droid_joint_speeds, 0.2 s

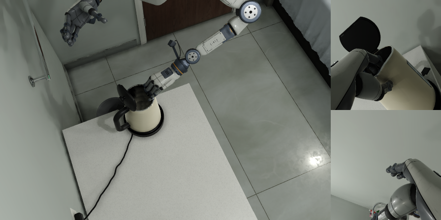R joints 43 1 -34 129 -15 -77 125, 490 22 1512, 64 75 17, 77 -64 -7, 96, tips 15 -12 123, 21 106 124, 4 106 125, -13 107 122, -28 104 102. L joints 2 68 -40 114 -6 -6 61, 412 171 1088, 38 -28 -88, -73 49 -47, 5, tips 17 -43 122, 23 -67 124, 4 -59 119, -13 -60 123, -28 -91 109. Torso joints 829. Camera 967 499 2299, -37 -18 -91, -39 92 -2

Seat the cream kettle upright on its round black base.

[0.00, 0.00, 0.00, 0.02, 0.00, -0.01, 0.00, 0.00, 0.000, 0.000, 0.000, 0.000, 0.000, 0.000, 0.000, 0.000, 0.000, 0.000, 0.000, 0.000, 0.000, 0.000, 0.000, 0.03, 0.06, -0.01, 0.07, 0.04, -0.04, 0.01, 0.90, -0.004, 0.058, 0.015, 0.000, -0.024, 0.001, -0.002, -0.033, 0.007, 0.000, -0.023, 0.001, 0.002, -0.009, -0.006, 0.000]
